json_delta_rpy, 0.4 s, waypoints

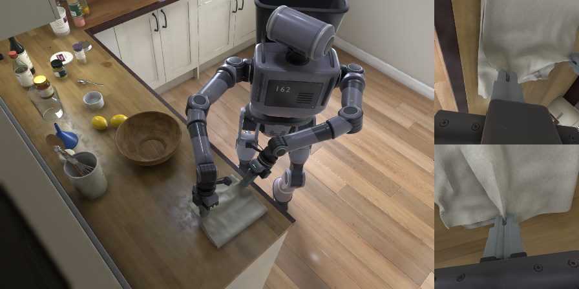R 637 -332 57, 19 -4 -98, 73 67 12, 4. L 501 -182 65, 27 -50 -82, 56 -62 56, 3. Camera 1218 -272 1193, -62 -2 -78, -7 100 2

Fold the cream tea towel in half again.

{"right": {"position": {"x": 0.9, "y": -1.3, "z": -28.8}, "rotation": {"roll": -0.1, "pitch": -0.6, "yaw": 0.0}, "grip": 0.00}, "left": {"position": {"x": -1.9, "y": -1.8, "z": -25.9}, "rotation": {"roll": 2.0, "pitch": 0.3, "yaw": -0.9}, "grip": 0.05}}
